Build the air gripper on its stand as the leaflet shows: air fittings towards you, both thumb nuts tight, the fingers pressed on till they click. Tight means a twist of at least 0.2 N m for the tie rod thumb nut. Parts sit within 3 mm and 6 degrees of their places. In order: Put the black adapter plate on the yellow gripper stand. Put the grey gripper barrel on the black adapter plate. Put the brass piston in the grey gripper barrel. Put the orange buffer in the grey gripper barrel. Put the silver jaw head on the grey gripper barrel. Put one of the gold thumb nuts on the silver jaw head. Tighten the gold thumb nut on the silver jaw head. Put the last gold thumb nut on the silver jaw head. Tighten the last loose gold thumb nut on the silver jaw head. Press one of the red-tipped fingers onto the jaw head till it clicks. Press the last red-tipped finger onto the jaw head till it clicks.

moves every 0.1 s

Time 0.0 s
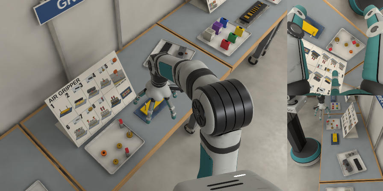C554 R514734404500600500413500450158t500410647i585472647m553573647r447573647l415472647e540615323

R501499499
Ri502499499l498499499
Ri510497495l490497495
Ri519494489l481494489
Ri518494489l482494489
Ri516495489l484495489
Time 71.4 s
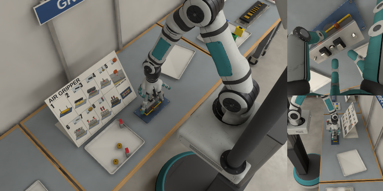C554 R510780447501600501426500567063t500459647i605466636m523530646r477531646l397466638e545626422

R482485471500492500500t500501500i509497492l494498495
R472491457500488500500t500501500i504499497l494498495
R465499447500485500500i504499496r501500500
R463504443499484501500
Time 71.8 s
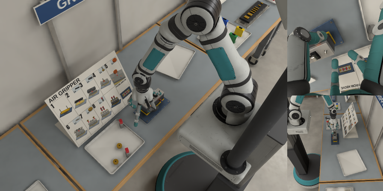C554 R497778427501600502415500552063t500460647i611464631m523532647r476532647l394465635e542624411

R463505443499484501500l496499497
R464507444499485501500l496499497
R463508444499485501500
R464509445499485500500l496499496
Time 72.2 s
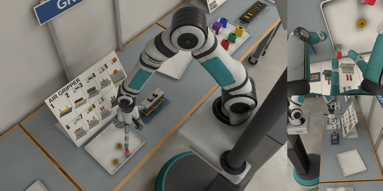C554 R481781403500600502405500532063t500460647i613464629m523532647r477532647l391465633e532629399

R467510449499486500500
R475509462498489501500
R485506476498493501500l497499498
R493502489499496501500
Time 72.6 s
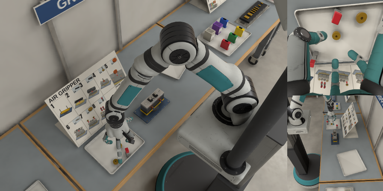C554 R472784389500600501402500519063t500460647i613464629m523532647r477532647l390465632e525635391

Rl496499496
Rl498499498
hold
R502501500t500502500m498498500r501498500
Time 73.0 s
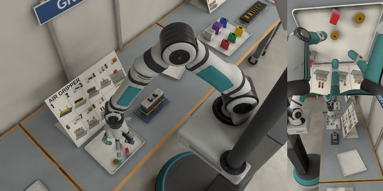C554 R471784389500600500402500517063t500460647i613464629m523531647r477532647l387463629e525635390

R502511500t500505500m496496500r503495500
R502522501t500509500m495493500r505492500
R501532501t500511500m497496500
R501536501t500505500m497495500r504495500
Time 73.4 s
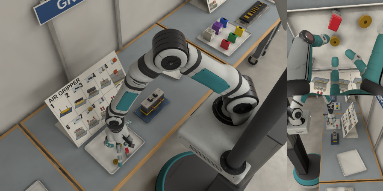C554 R471795389500600500402500518046t500470647i613464629m519526647r481525647l387463629e520641390

R502528500t500502500m498498500r502498500
R502515500t500506498i498500502m496494498r504494498l502501501
R501505500t500502500i500499500m499499500r501498500l500500499
R502501500499501500500t500502499i500500501m498498499r502498499l499500500
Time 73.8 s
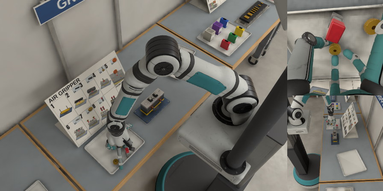C554 R471802389500600500402500518037t500474646i613463629m516522646r484521646l389464630e515647390

Rt500506497i497501503m496494497r504495497l501500502
R501498500500500500500t500499500i500501500m500499500r500501500l499500500
Rr499501501
R501499500t500496502i502499498
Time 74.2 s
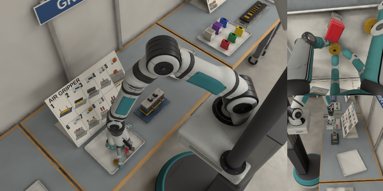C554 R471802389500600500402500518036t500474646i610465632m516521646r485521646l387463629e515647390

Rt500499501m500501501r500500501
Rt500503501m498497501r502497501
Rt500504500r503496500
Rt500505500i501500499m497496500r503495500
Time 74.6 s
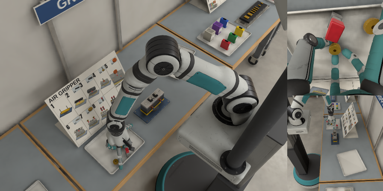C554 R471802389500600500402500518031t500476647i612463630m514519647r486519647l387464629e515647390

Rt500505500m496495500r504495500
Rt500504501r503495500
Rt500505500m497496500r504495500
Rt500500499m496495499r501499499
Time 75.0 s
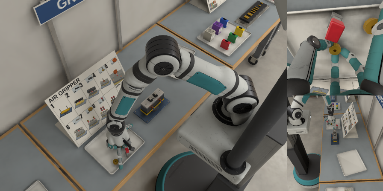C554 R471802389500600500402500518023t500480648i611464631m511515647r489515648l387464629e515647390

Rt500503499m499498499r502497499
Rt500509495i500500499m495494496r505493495l502500501
Rt500516492i497501503m493491493r508489493l505501504
Rt500514493i494502505l506502505
